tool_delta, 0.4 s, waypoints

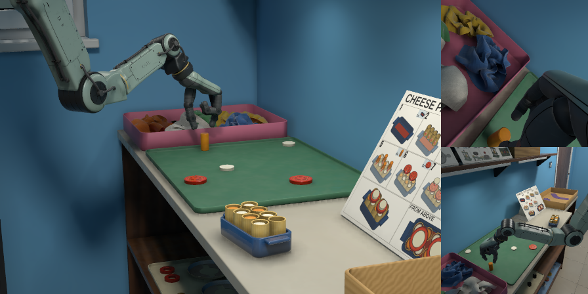R -59 411 2084, 0 100 -1, 90 0 44, 22, tips 20 27 149, 20 85 150, 8 52 89, -13 48 80. Base. Camera 501, 0 23 97, 100 2 0

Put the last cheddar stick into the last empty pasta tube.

R497502533500500500501t500500500i500500500m500500500r500500500
